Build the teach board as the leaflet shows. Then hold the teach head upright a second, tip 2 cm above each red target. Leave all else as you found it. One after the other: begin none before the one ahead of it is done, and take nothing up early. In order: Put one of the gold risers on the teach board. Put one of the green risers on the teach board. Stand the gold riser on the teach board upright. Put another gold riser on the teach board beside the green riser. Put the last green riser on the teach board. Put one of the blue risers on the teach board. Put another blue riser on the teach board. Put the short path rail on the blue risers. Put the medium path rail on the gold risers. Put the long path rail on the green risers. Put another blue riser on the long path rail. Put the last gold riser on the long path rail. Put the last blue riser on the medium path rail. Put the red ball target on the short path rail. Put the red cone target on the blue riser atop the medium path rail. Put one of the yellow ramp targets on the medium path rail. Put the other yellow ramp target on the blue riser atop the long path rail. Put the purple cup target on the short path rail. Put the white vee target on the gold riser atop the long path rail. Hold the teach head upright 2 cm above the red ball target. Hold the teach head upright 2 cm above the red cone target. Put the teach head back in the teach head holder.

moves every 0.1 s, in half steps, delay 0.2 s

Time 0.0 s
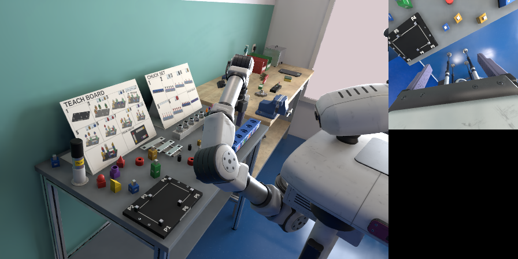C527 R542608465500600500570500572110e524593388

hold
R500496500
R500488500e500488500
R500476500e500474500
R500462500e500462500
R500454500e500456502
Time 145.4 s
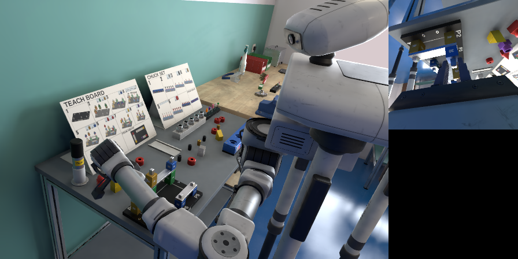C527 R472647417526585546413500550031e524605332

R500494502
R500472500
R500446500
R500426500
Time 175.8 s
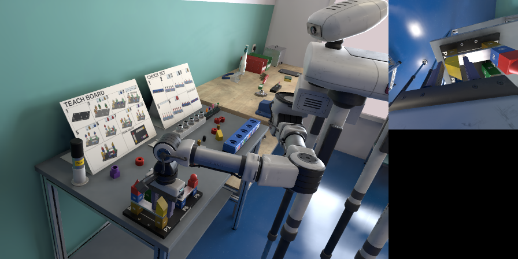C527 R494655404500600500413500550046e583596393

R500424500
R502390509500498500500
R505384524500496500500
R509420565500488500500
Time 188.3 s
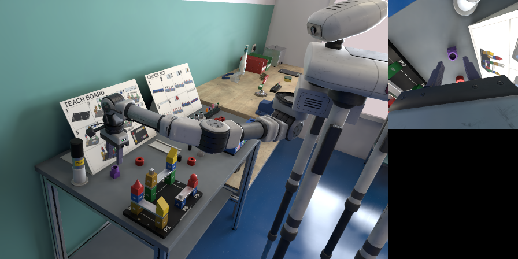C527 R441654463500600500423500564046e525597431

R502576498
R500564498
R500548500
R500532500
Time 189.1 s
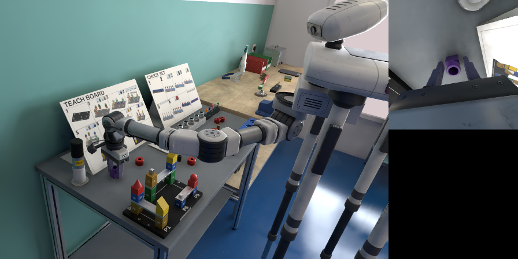C527 R441671463500600501423500564046e525605431

hold
R500500500498500500460
R500500500498500500460
R500500500500500500460
hold
R500500500500500500461
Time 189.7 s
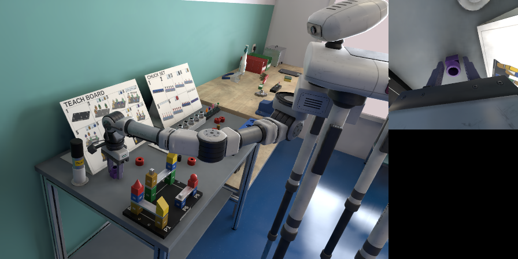C527 R441671463500600500423500564046e525605431

hold
hold
hold
R500480500
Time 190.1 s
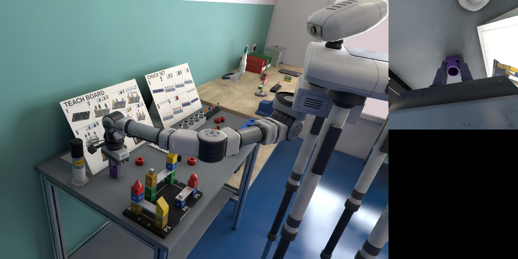C527 R441671463500600500423500564027e525605431

R500446500
R502408498
R507384497
R525380489500498500500
R551392474500496500500
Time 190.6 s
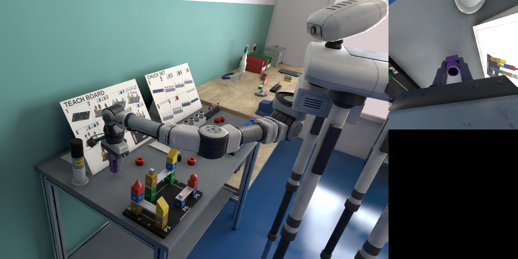C527 R441664463500600500423500564027e525600430

R579416457500494500500
R600442444500492498500
R611460440500492498500e594486416
R615468439500492498500
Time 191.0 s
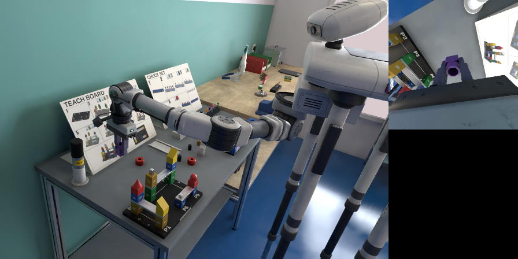C527 R450640458499600499422500562027e533589422

R616470437500492498500
R616470437500492498500
R616472437500490498500
R614472436500490498500
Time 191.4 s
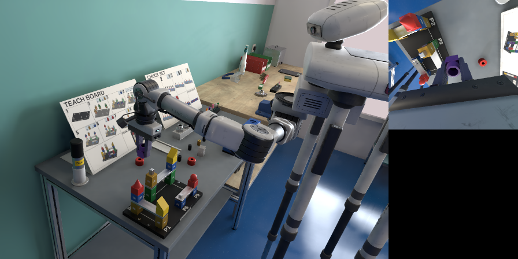C527 R473632446499600499418500558027e553586406

R611490440500492498500e624472465
R604522444500492498500e622482473
R579564455e592514479
R542602474502496498500e551548482
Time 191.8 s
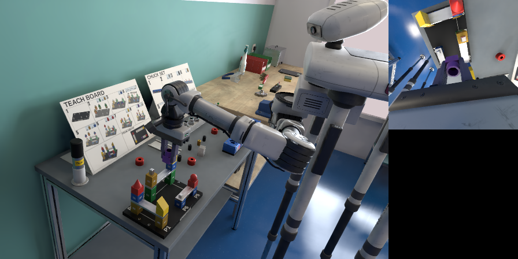C527 R496627434499600499415500553027e577583397

R514608491e519552488
R502590498
R502554500
R500524500
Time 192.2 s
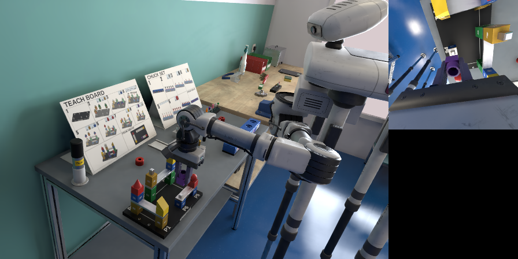C527 R507644428500600500413500550027e589589393

hold
hold
R500500500
hold
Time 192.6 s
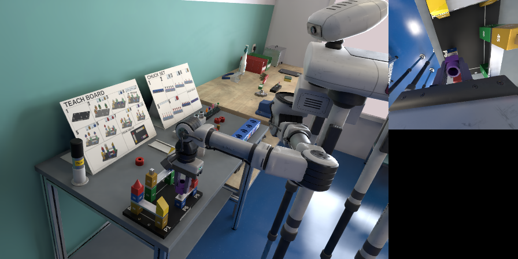C527 R507651428500600500413500550027e589592393

hold
R504508501
R506514501
R504518501
R502516500
R500516500
R500516500
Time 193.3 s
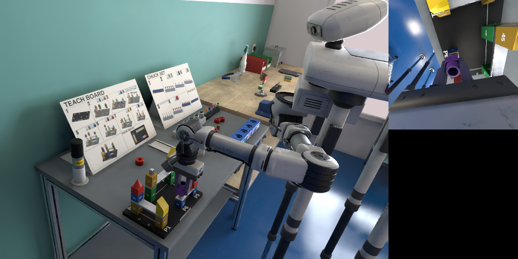C527 R508654428500600500413500550027e590593393

R500518500498500500500
R502518500
R502512500
R502506498500500500500
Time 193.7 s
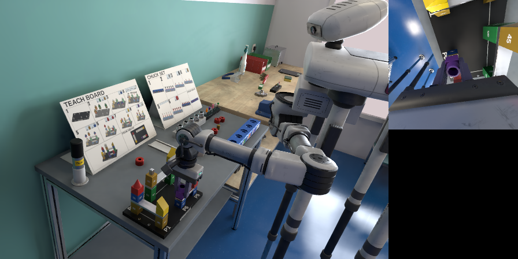C527 R508657429500600500413500550027e590595392

hold
hold
R502506498500500500519
hold
hold
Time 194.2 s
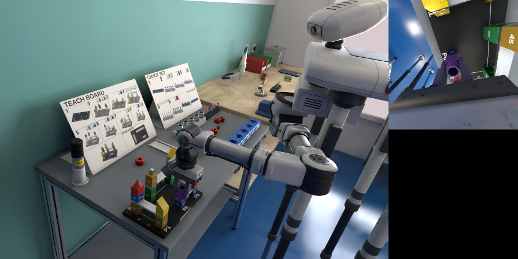C527 R508658429499600500413499550027e590595392

hold
R500504500
hold
R500480502
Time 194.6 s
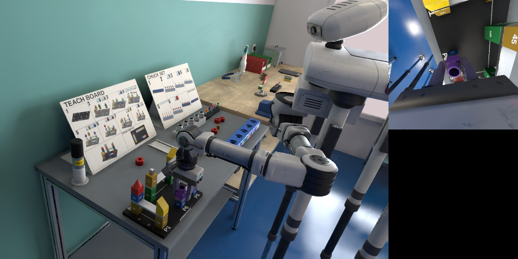C527 R508658429499600500413499550041e590596392

R500448500
R503420517
R511410545500498500500
R516416579500496500500
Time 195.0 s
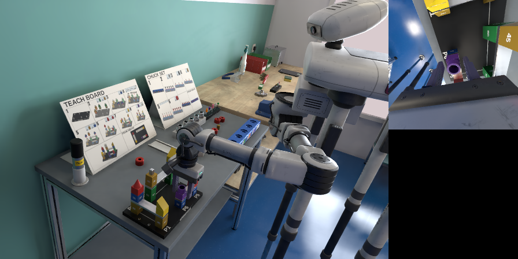C527 R508654429499600500413499550046e590593392

R522432601500494498500
R525446616500494498500
R526456620500494498500
R527464622500494500500
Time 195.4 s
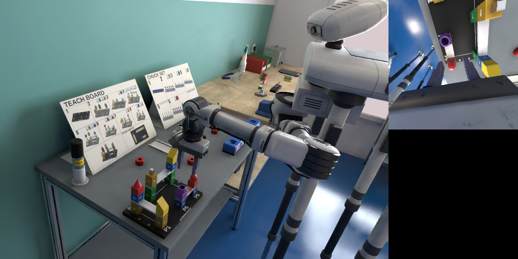C527 R511637442499600500412500548046e587584395

R527472624502494500500
R528486629502494500500
R528500629502492498500e407482542
R528516627500492498500e392504547
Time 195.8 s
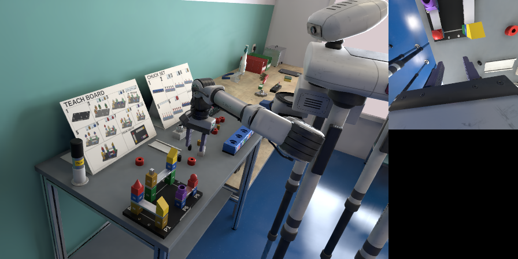C527 R515630463499600499410500544046e575575399

R526528626502494498500
R525538624502494500500
R525542622502494500500e389512581
R524554607502494500500e395534580
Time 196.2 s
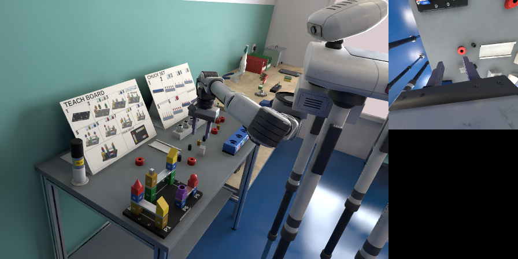C527 R521632492500600499408501539046e554572409

R519576586502496500500e413540572
R511584553
R505574526502498500500
R501550506
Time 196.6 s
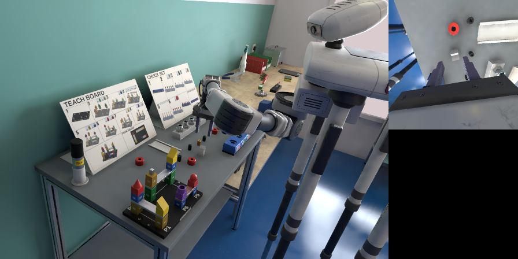C527 R525641512500600499407500536046e534576425

R498526500
hold
hold
hold
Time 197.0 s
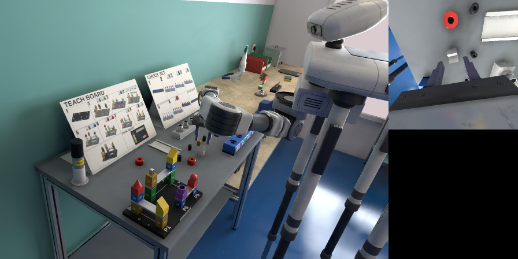C527 R527654517500600500406500535046e529581429

hold
R504530501
R505560503
R505574503498500500500
R502564500
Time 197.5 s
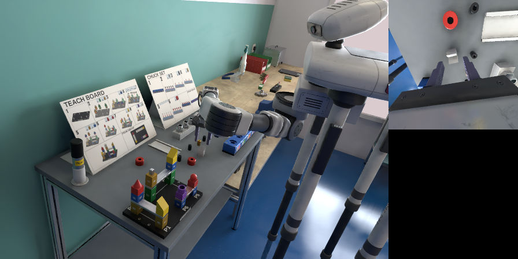C527 R527656517500600500406500535046e529581429

R500546500
R500530498
R500516500
hold
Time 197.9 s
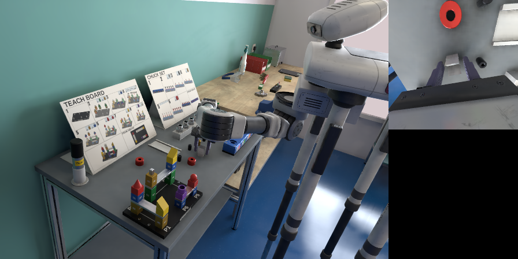C527 R527669518500600499406500535046e526587431

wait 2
R500500500500500500460
R500500500500500500460
R500500500500500500460
R500500500500500500460
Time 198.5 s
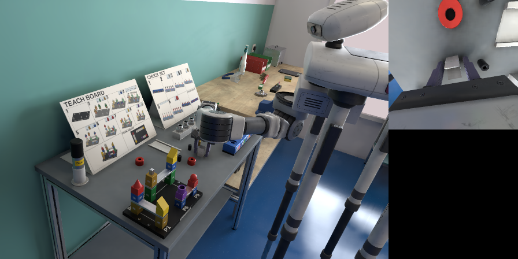C527 R527671518500600500406500535046e526588431

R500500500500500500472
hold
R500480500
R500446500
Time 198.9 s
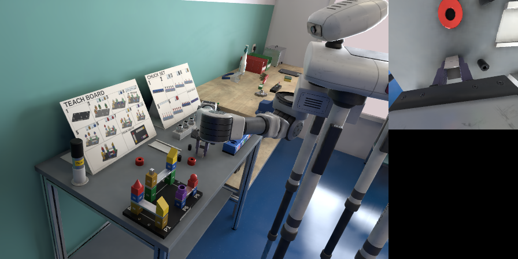C527 R527671518500600500406500535027e526589431

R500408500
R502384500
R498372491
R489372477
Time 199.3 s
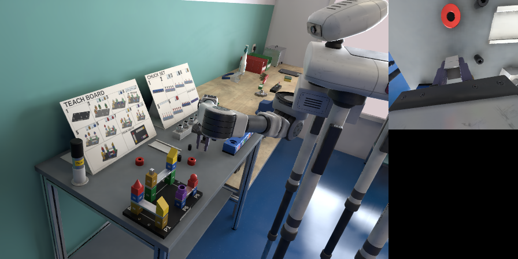C527 R527661518500600500406500535027e528583430

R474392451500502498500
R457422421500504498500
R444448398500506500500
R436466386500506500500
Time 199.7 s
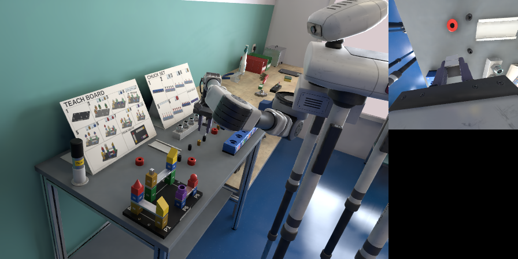C527 R526639515500600500406500535028e536573424

R435476384500508500500
R435480382498508500500
R435480382498506502500
R435480382498506502500
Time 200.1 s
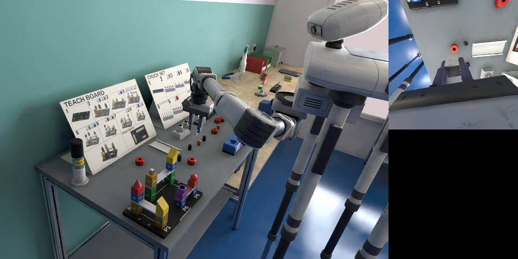C527 R513628491500600501408500540027e551577410

R435478382500506500500e542508476
R433478382500506500500e540482486
R433480383498506502500e530480492
R435480384498508502500e515494495
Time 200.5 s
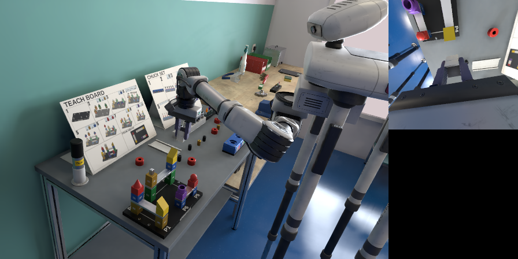C527 R500624468500600500410500544027e561581403

R436492386e503510497
R438514389500506500500e495518497
R451540412
R470558449498504502500
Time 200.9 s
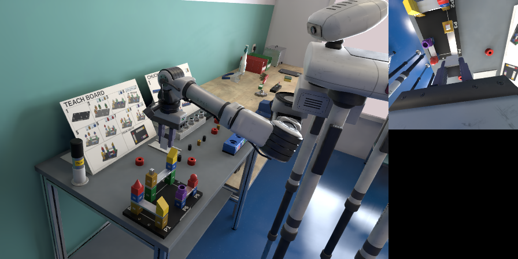C527 R488620444500600501412500548027e565579402

R488554481
R495530495
hold
hold
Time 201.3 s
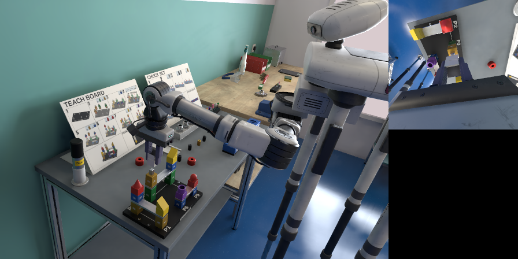C527 R481629432500600500414500550027e564585401

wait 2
R498500498
R499502496500498500500
R499506496
R500508498
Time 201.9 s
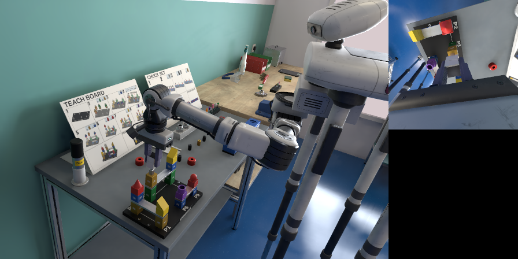C527 R481631432500600500413500550027e564585401

R500510500
R500514500
R500516500
R500518500
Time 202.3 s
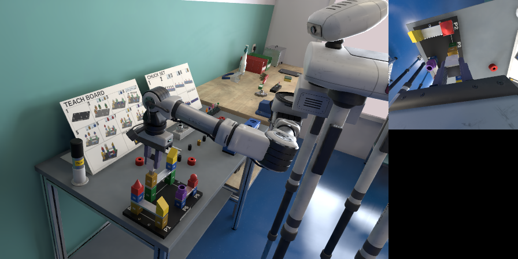C527 R481632432500600500413500549027e564586400

R500520500
R500524500
R500520500
R500514500
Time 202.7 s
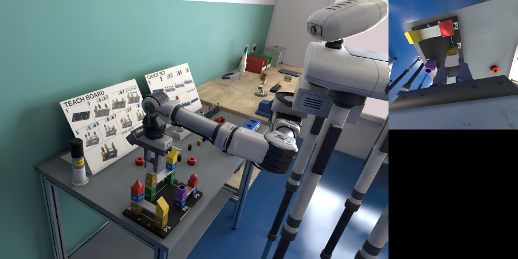C527 R481636432500600500413500549027e564588400

R500508500
hold
hold
R500508500500500500540
R500508500500500500540
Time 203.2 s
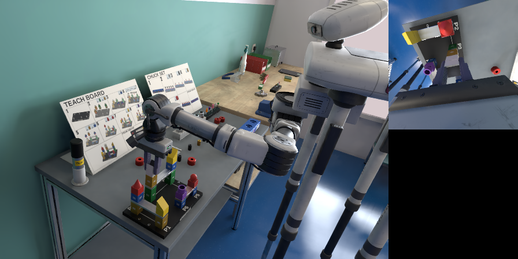C527 R481638432500600499413500549027e564589400

R500508500500500500540
R500508500502500498540
R500502500502500500531
hold
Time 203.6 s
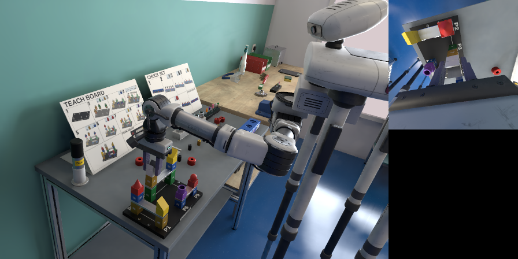C527 R481639432499600499413500550044e564589400

R500498500500500500500
hold
R498480500
R498444500
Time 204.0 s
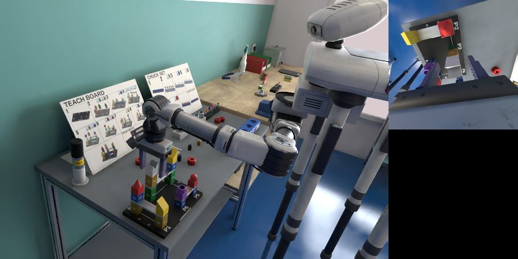C527 R481639432500600500413500550067e564589400

R478416506495504503500
R446408515490510510500
R408428521485516515500
R380464526479518520500
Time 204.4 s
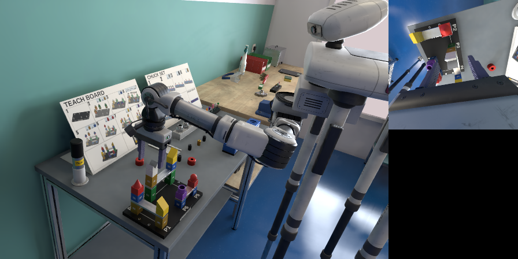C527 R478627432498600498414500551068e563584401

R365492529475520521500
R360504532475522523500
R360506532474524525500
R360508532474524525500
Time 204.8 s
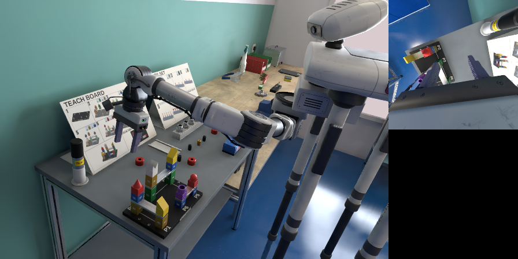C527 R454620437485598485422497562068e547578412

R360506532474522525500
R360506532474522525500
R375504529477520522500
R401504522480516518500
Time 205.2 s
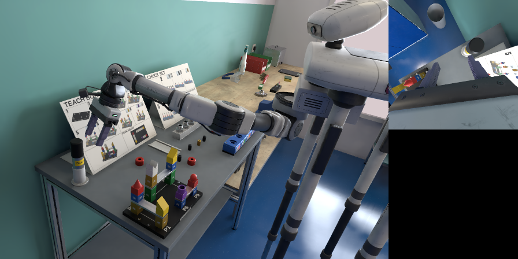C527 R425621443466590472433498574068e531579427

R436504513487512514500
R471504504
R490502500
R498500500
